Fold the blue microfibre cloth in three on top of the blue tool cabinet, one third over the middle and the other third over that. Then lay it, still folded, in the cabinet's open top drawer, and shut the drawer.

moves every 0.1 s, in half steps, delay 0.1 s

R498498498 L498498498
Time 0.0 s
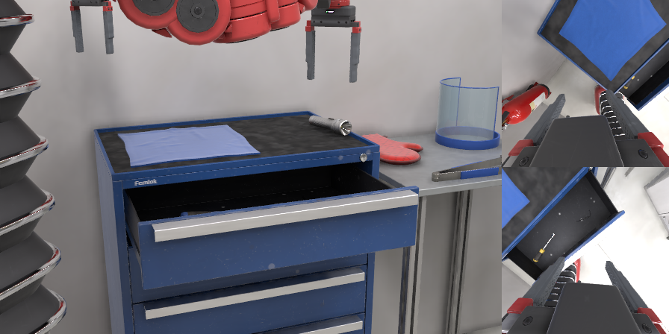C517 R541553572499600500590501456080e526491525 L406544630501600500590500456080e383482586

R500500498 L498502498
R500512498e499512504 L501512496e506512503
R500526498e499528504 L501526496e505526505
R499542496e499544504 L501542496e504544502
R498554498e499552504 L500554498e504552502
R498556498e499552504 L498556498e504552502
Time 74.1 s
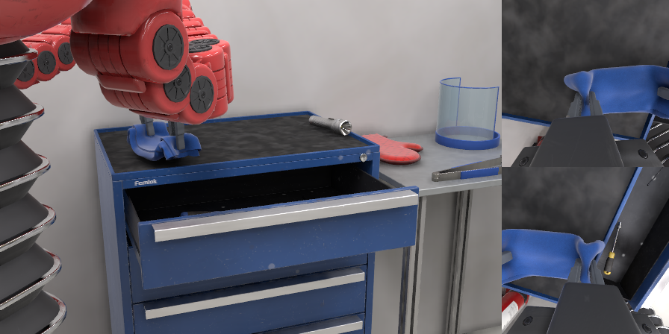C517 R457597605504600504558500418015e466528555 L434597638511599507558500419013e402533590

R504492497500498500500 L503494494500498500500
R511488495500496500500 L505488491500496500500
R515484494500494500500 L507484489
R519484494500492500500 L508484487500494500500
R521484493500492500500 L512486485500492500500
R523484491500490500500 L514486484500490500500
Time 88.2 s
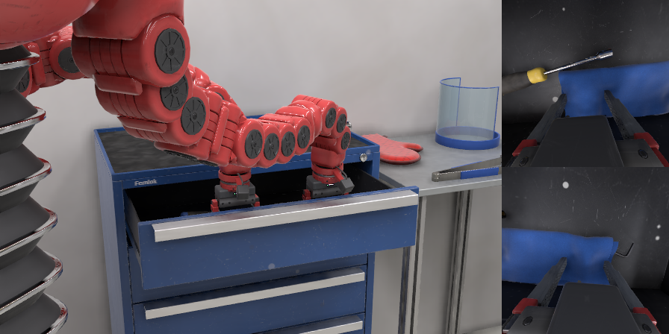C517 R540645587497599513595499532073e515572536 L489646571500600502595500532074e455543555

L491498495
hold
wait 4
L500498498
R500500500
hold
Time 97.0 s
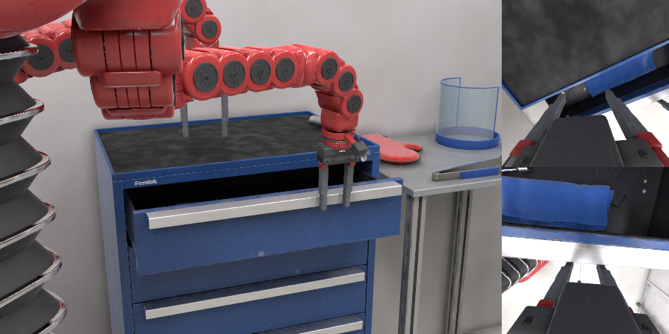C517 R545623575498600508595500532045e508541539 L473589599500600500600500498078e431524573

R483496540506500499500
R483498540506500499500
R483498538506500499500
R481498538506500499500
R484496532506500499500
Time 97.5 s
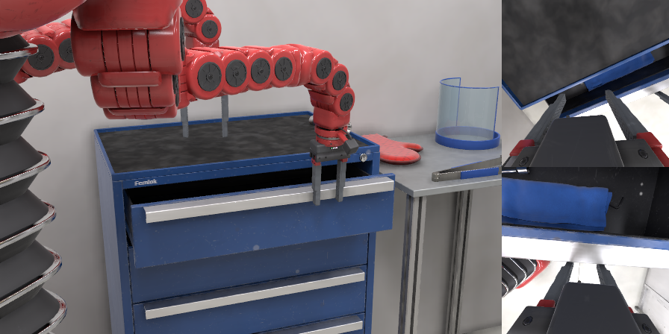C517 R542623583499599511595498532045e507541543 L473589599500600500600500498078e431524573

R484496532506500499500
R486496532506500499500
R486496530
R486496530504498497500
R486498529504498497500
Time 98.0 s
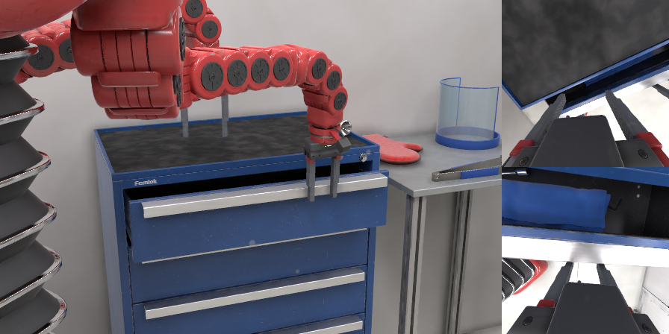C517 R539624590500599514595496532045e506541545 L473589599500600500600500498078e431524573

R486498529
R486498529504500499500
R486496529506500499500
R486494529
R487494527504498499500
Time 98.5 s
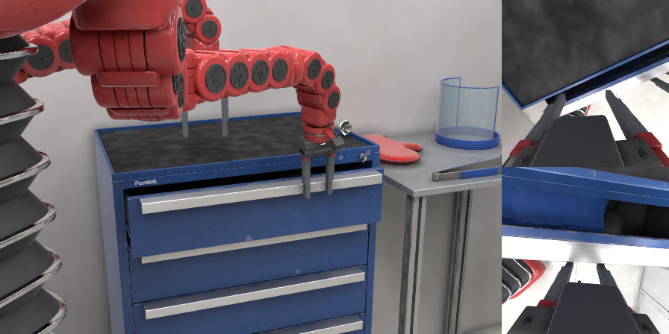C517 R538624596502599517595493531044e505542548 L473589599500600500600500498078e431524573

R487494525504498497500
R487494523
R487494523
R487494523504498499500
R489494521506498499500
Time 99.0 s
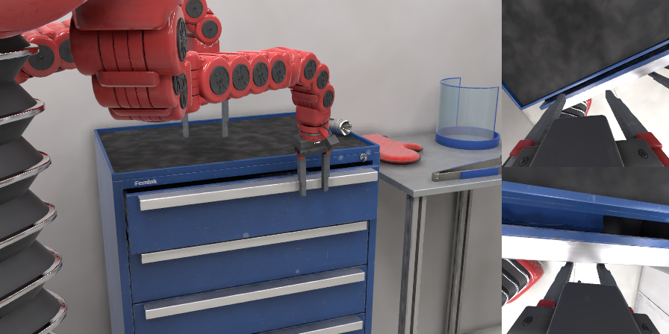C517 R536624601503598518595491531045e504544549 L473589599500600500600500498078e431524573

R489494521
R490494517
R490492517504498499500
R490492517504498497500
R492492517
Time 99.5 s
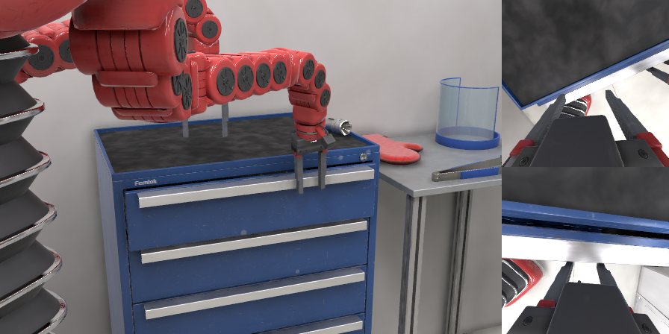C517 R534624605504598520594490532045e504544551 L473589599500600500600500498078e431524573

R492492515
R493492509504500499500
R496494503
hold
R496496498
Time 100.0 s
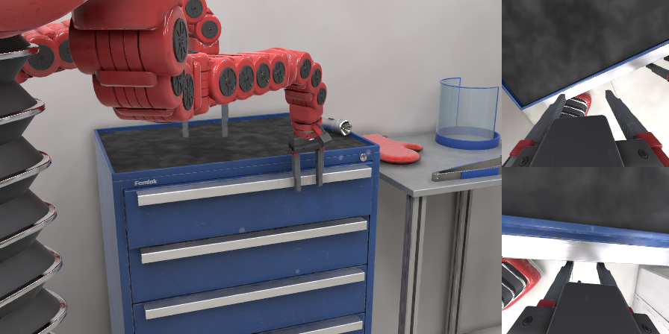C517 R533623608505598522594488531045e503544552 L473589600500600500600500498078e431524573

hold
R499498496
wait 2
R496498498
R496498499
R496498501
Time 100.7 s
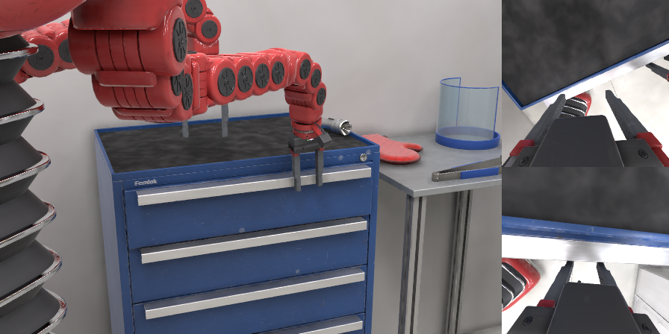C517 R533623608505597522594488531045e503544552 L473589599500600500600500498078e431524573

R496498501
R496496501
R496496501
R496494501
hold
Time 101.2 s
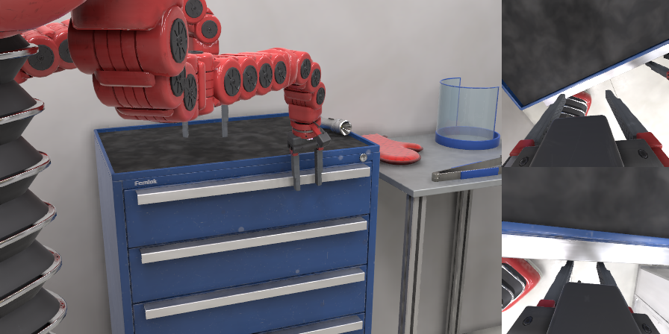C517 R533623610505597522594488531045e505544552 L473589600500600500600500498078e431524573

R494496497e517514494
R494496497e517518492
R492498497
hold
hold
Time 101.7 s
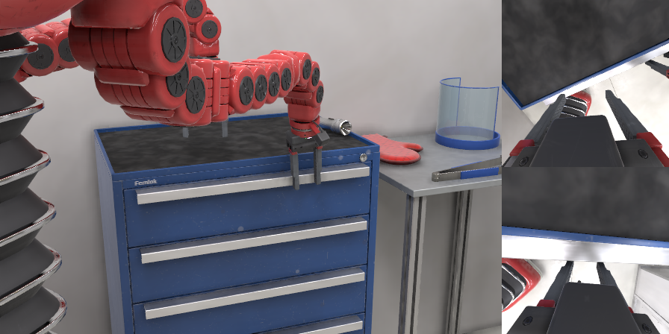C517 R532623610505597522594488531045e506548551 L473589599500600500600500498078e431523573

hold
R496498498
hold
hold
hold
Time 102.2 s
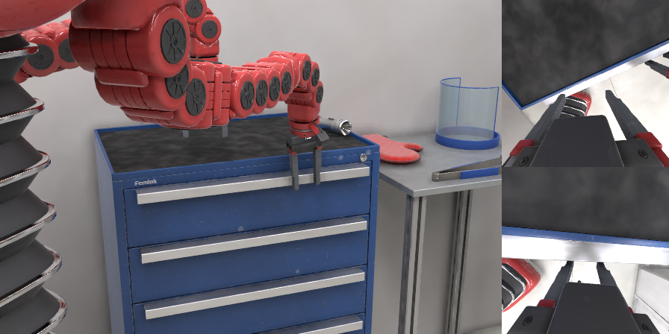C517 R532623610505597522594488531045e507549550 L473589599500600500600500498078e431524573

R494498499
hold
hold
hold
R497496494500498502505e507454509
R498496486
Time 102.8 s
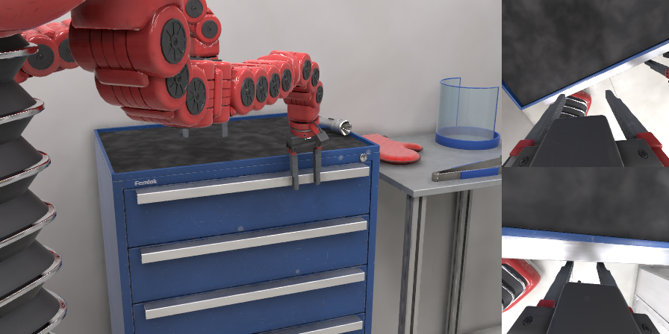C517 R532623610505597522594488531044e507546551 L473589599500600500600500498078e431524573

R501494478498498502500
R506490472496500501503
R512490471
R510488465496500501504
R512484465496500501500
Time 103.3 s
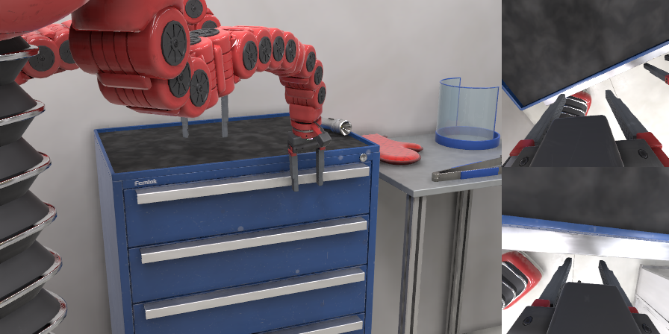C517 R533623606504598521594490532057e510531551 L473589600500600500600500498078e431524573

R511488461494500503504
R513488461494504503500 L498498500
R513484461494506503504
R511480459494508503500
R511474459492508503504
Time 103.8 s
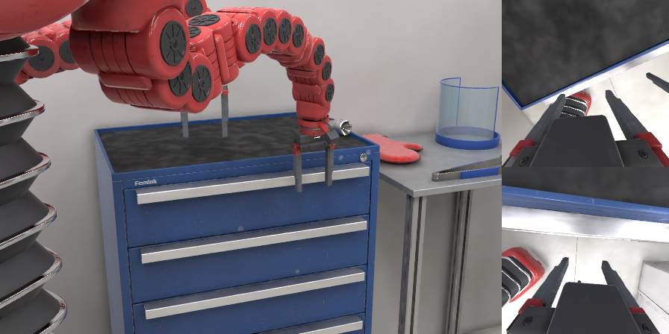C517 R536620598502598517595492530065e513524549 L473589600500600500600500498078e431524573

R513468459492510503500
R513464463492510503504
R508462481496508503500e497488496
R506470485e480512497
R503484474496504501500e470528496
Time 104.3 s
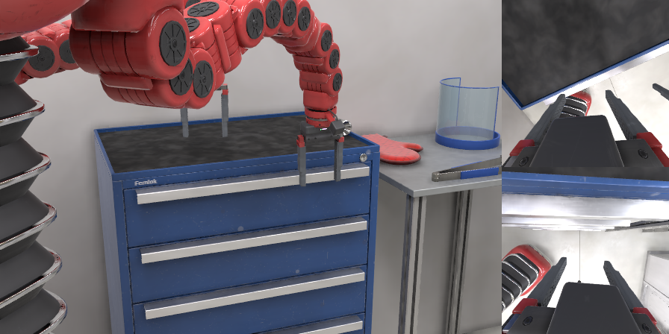C517 R539614591501599513597495524073e515518547 L473589600500600500600500498078e431524573

R507492463494506499500e475528493
R508490465494506499500
R508482471494504499503e488510497
R508472469494506501500e486508496 L498498498
R508464465494508501505e480512495
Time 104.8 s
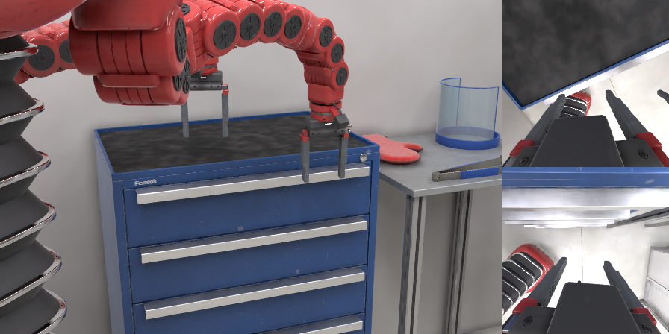C517 R540611586500599511598497521073e511519544 L473589599500600500600500498078e431524573

R508460467494508501500e480516495
R508462467494508501500e482526500
R510466471494506501500e486532500
R508470481e492528503 Le504496502
R506486487496502499500
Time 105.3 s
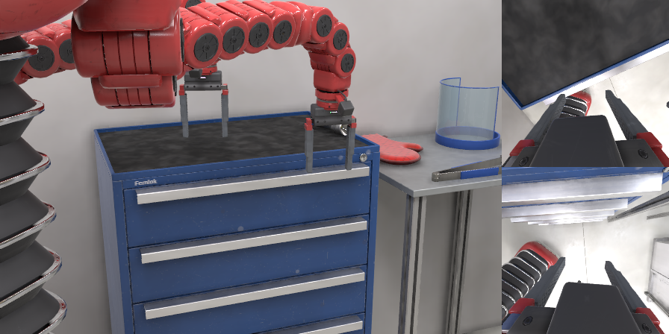C517 R542603580499600507599500516078e507522542 L473589600500600500600500498078e431524573

hold
hold
hold
hold
hold
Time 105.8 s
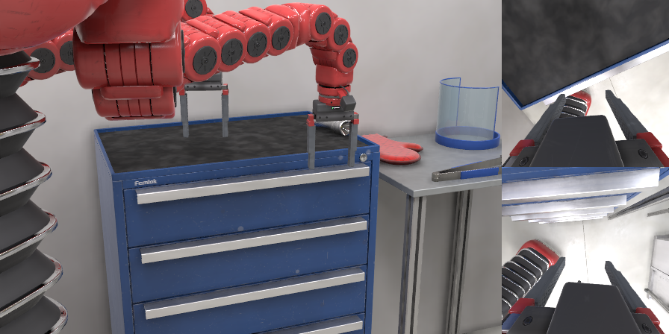C517 R543601578499600505599500515078e506524542 L473589600500600500600500498078e431524574

hold
R499498496
hold
hold
hold
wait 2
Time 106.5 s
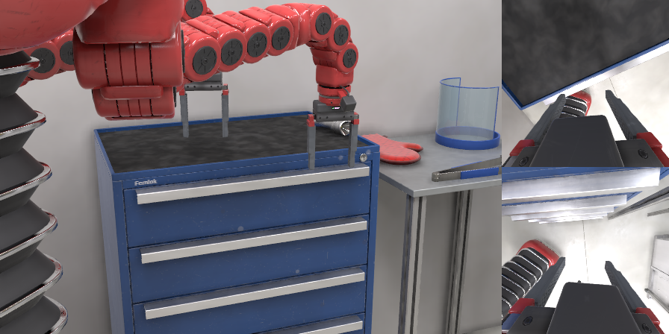C517 R543602578499600505599500515078e506524542 L473589600500600500600500498078e431524574

hold
hold
hold
hold
hold
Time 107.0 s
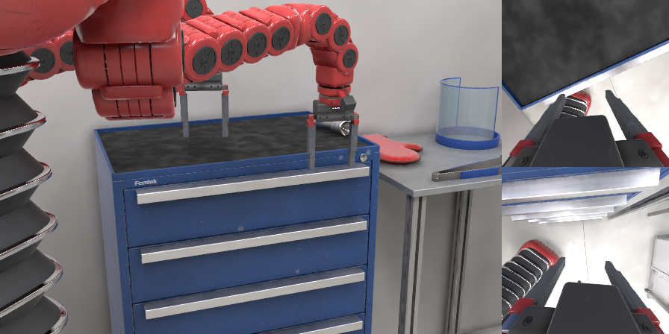C517 R543602578499600505599500515078e506524542 L473589600500600500600500498078e431524574

done
